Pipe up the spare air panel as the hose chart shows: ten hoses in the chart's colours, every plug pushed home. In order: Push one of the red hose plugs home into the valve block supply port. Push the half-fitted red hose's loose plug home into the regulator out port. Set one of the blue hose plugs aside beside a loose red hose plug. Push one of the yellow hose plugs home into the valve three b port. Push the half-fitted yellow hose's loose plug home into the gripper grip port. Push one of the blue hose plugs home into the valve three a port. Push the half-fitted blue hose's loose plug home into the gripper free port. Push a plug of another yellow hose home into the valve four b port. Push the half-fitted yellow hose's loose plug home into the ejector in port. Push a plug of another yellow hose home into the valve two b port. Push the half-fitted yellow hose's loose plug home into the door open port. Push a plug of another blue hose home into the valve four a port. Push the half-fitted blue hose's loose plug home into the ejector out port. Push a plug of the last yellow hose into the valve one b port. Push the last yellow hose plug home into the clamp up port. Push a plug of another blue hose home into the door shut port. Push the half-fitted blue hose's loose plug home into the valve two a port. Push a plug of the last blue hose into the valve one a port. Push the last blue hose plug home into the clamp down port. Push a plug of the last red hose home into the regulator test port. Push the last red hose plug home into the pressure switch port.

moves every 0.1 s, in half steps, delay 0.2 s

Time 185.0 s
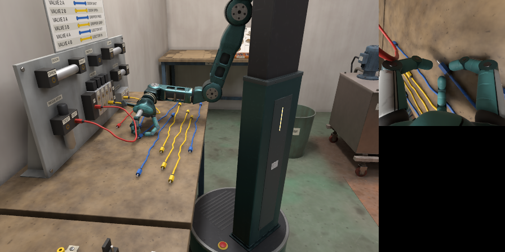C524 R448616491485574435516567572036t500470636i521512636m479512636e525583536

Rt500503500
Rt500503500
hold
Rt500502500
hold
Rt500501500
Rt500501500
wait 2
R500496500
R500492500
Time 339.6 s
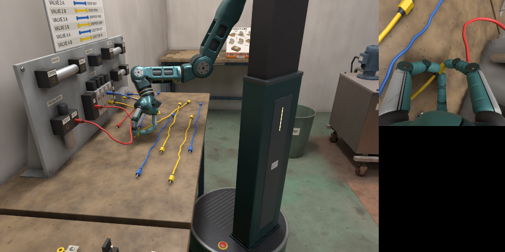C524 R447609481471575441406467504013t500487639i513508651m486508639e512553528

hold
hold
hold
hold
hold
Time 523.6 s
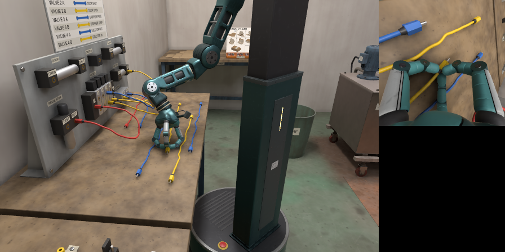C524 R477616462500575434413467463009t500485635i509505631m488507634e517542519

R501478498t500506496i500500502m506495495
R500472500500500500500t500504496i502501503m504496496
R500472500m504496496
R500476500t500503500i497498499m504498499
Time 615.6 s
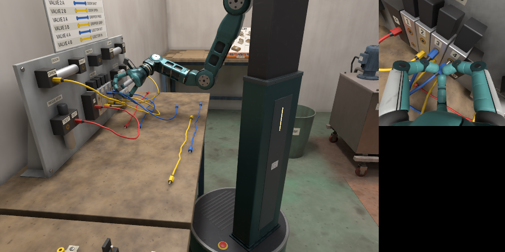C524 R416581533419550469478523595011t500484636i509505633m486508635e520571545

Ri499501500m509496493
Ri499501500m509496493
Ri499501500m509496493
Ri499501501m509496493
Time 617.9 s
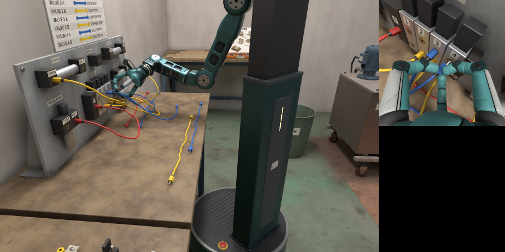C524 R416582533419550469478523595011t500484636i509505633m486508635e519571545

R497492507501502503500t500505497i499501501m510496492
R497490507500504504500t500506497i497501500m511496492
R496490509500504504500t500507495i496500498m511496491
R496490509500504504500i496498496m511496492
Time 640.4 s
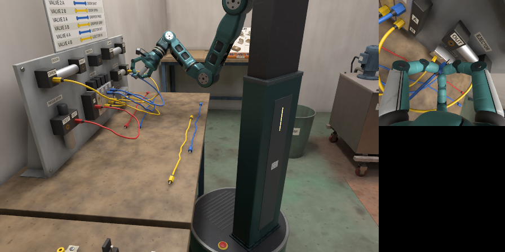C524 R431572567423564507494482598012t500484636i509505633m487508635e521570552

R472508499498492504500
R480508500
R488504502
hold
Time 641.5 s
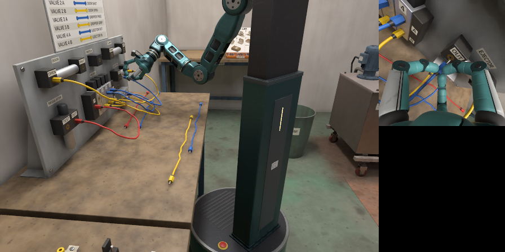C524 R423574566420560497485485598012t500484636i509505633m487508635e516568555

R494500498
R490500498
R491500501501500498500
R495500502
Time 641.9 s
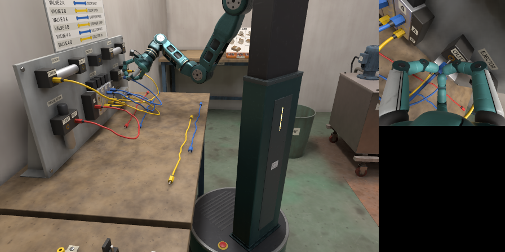C524 R422574565422563497485486598012t500484636i509505633m487508635e514567555

R497500501
hold
hold
hold
Rt500505496i500500501m507496494
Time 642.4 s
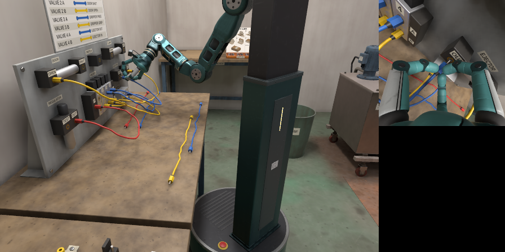C524 R421574566423564497485485598012t500484636i509505633m487508635e513566555

hold
hold
hold
hold
hold
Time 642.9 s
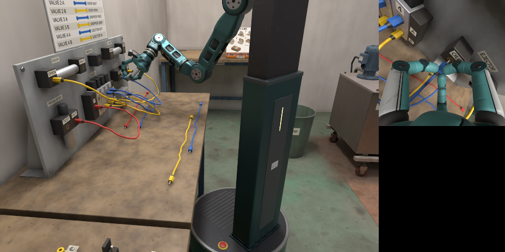C524 R421574566423564497485485598012t500484635i509505633m487508635e513566555

hold
R497502501
R497502503
hold
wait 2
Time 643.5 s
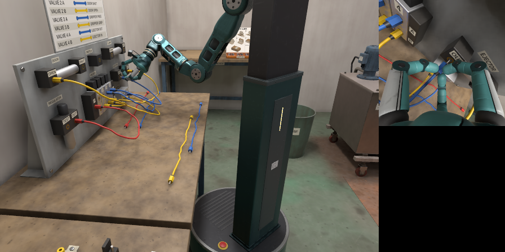C524 R421574566423564497485485598012t500484635i509505633m487508635e513566556

hold
hold
R497502501
R497504501
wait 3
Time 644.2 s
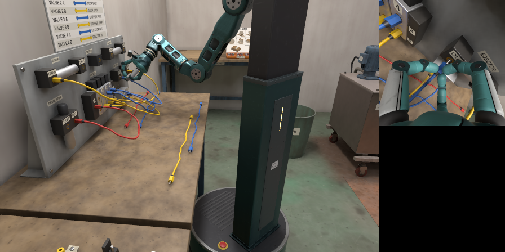C524 R420575566423563497485485598012t500484635i509505633m487508635e513566556

hold
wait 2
R497500501
hold
R496502500
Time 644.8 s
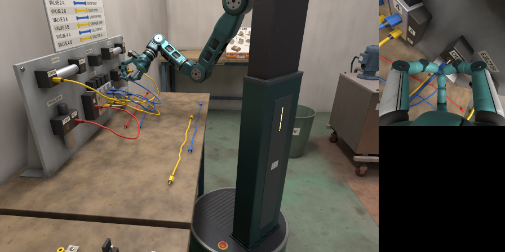C524 R420575566423563497485485598012t500484635i509505633m487508635e513566556

R495500502i501501502
R497496503499500502500
R497490503500502504500
R497488503500502504500t500506496i500500501m509495493
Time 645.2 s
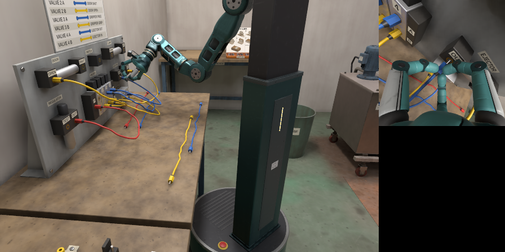C524 R420575566423563497485485598012t500484635i509505633m486508635e513566556

R497488503500502504500t500507495i498499499m509495492
R497488503501502507500i495497495m509495493
R495490502
R496496500500500506500
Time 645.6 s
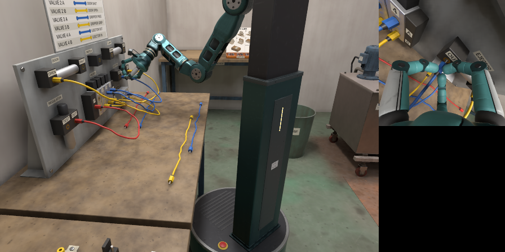C524 R420573567421561499487485598012t500484635i509505634m487508635e513566556

Ri499500500
R496500500501502503500
hold
R494498500501500503500
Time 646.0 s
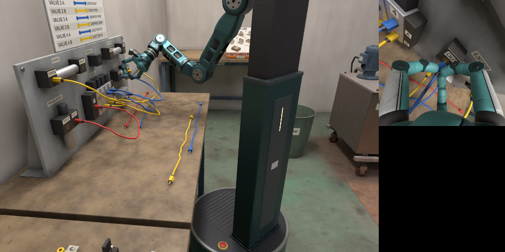C524 R420572567419559499487484598009t500484635i505503630m486508635e514567555

hold
hold
hold
R493496501
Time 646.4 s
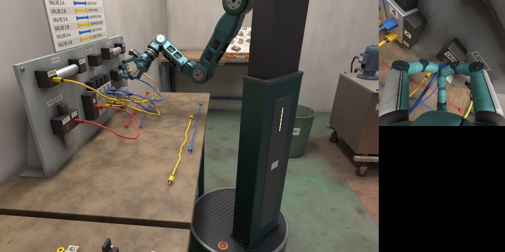C524 R420572567419558499488484598009t500484635i505503630m486508634e515567555

R491496501
R490496502
R488496502
R488496502
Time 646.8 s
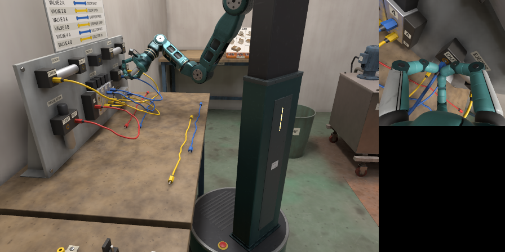C524 R420572567419558499488484598009t500484635i505503630m486508634e514567555

R491498501
R491496501
hold
hold
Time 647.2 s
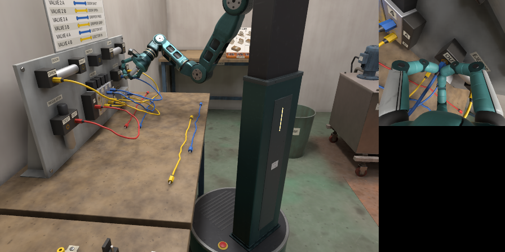C524 R419572567419558499488484598009t500484635i505503631m486508634e514567555

R491498501
hold
hold
hold
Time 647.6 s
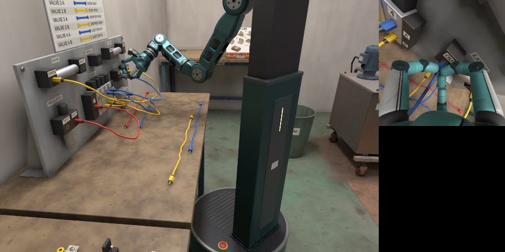C524 R419572567419558499488484598009t500484635i505503631m486508634e514567555

hold
Ri501501501
R488498502
hold
Ri500500499m509495494
hold
hold
R488498502
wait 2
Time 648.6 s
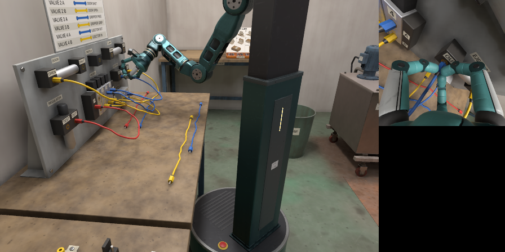C524 R419572567419558499488484598010t500484635i506503630m486508634e514566555

hold
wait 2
R494500500t500504498m505497497
R497500501t500501500m501500500
Rt500499500i501501500m499500500
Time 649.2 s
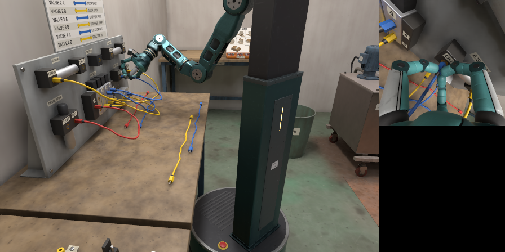C524 R419572567419558499488484598010t500484634i506503630m486508634e513566555

hold
R498498499
hold
hold
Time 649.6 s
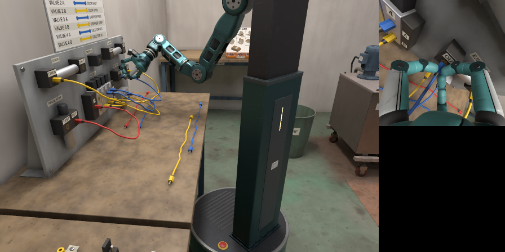C524 R418572567418558499488484598011t500483635i507504630m485508634e514567555

R503500499
R504500500
R507500499500500504500
R510500498502498512500i501501500
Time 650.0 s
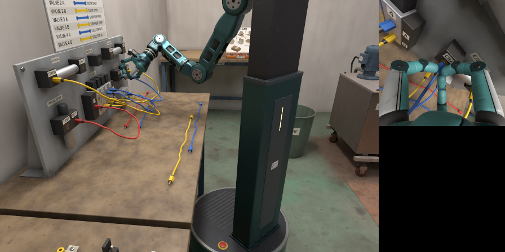C524 R419572567418558499488484598012t500483635i507504630m485509634e514567555

R514504497502498516500
R515506495504498517500t500500501i504503503m500500501
R512506496503498514500i506503504
R507504499i506504505m500500502
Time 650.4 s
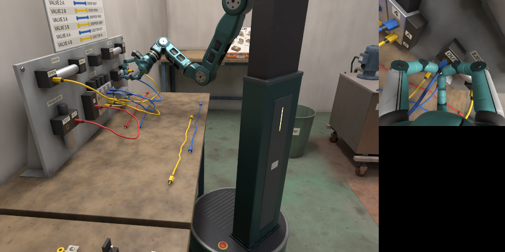C524 R421572566414550499488481598012t500483635i508505630m485509634e518569554

R503502499501500503500t500499501
Ri503502502m499500501
hold
Ri501501501
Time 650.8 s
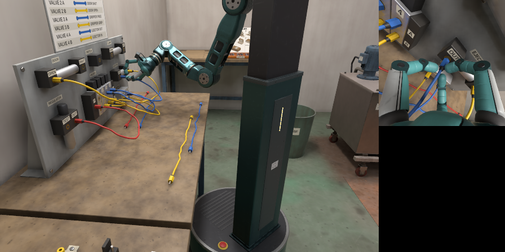C524 R422573566411546499489479597018t500482636i514508635m485509636e522571552

hold
Rt500505500i497498501m504498500
hold
Rt500502500i498499500m502499500
Rt500504498i494496496m506497496
Rt500501500i498499500m501499500
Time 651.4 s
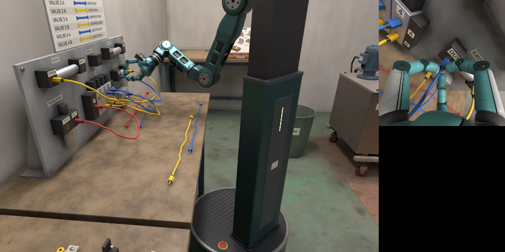C524 R422573566411546499489479597014t500485636i513508637m487508636e522571552

Rt500503498i495497497m505497497
Rt500500501i501501502m500500501
R497500501t500502499i498499499m502499499
R496498500i498499499m503498498
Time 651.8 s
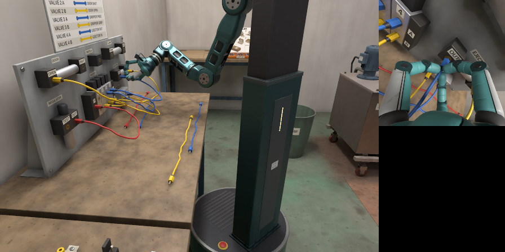C524 R422573566411546499489479597007t500488635i509505635m490506635e522571552

R493498501i498499499m503498499
R488498502t500501500m502499499
R481498503t500500501i501500501m500500501
R475498503m501500500
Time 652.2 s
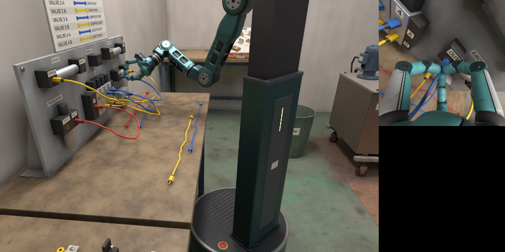C524 R422573566411546499489479597006t500488635i509505634m490506635e522571552

R472500504i500500501
R470500505t500501500m503498499
R470500505t500503499i499499500m505497498
R474502504t500504498i498499499m507496496
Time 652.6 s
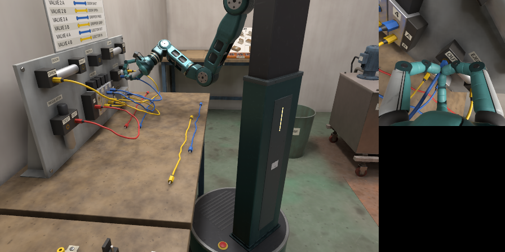C524 R420572566411546499488480597006t500488635i507504633m489506635e520570553

Ri497498499
R476498505t500505498m508495496
R476496505t500506498i496498499
Ri495497498m509495495
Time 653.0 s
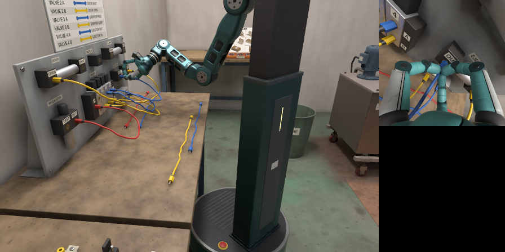C524 R419572566411546499488480597006t500488634i507504632m489507635e519569553

R478494506501500503500m510494495
R478492506
hold
R482492506i496498498m509495495
R492494503i497498499m508495496
R497496503t500505498i498499499
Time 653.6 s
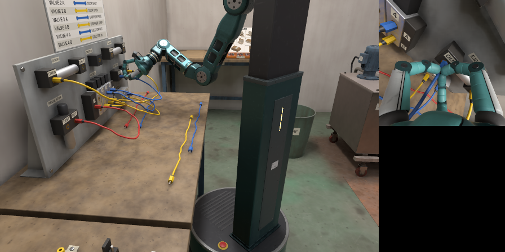C524 R419572566412547499488480597005t500488635i506503632m488507635e519569553

Rt500504498i500500501m506496496
Rt500503499i501501501m505497498
Rt500502499i502501502m504498498
Ri503502502m503498499
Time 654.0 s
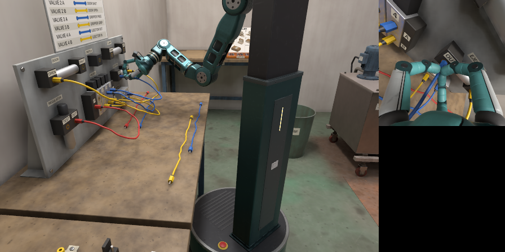C524 R419572567411546499488480597005t500488636i505503633m489507636e519570553

Rt500501500i503502502m502499499
R499496502t500496500i507504502m497502500
R501498503t500490501i512507502m492505500
R504502500t500489502i512507502m491505500
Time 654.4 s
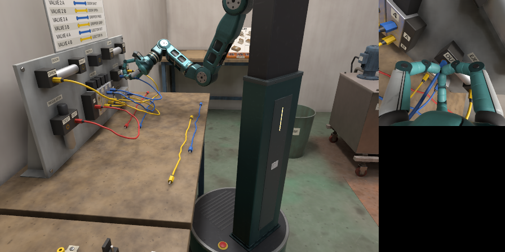C524 R420571567411546499488479597007t500487636i508504634m489507636e519570553

R510502498t500492500
R512500498
R513498499t500499499i502501500
R517492501
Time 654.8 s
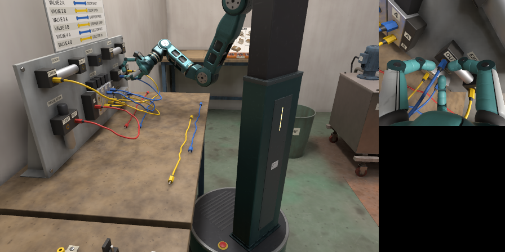C524 R421571567411545499488479597030t500476637i520511637m480511636e520570553

R523480501
R533468503
R538474498500506496500
R536490487501514487500
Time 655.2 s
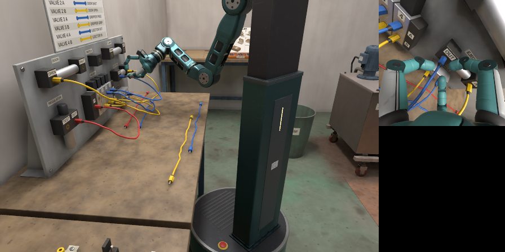C524 R425568567411546499488479597032t500476636i521512637m479512636e522571552

R532504476501522483500
R529512471499528482500
R529518471498530484500
R532520470498532484500
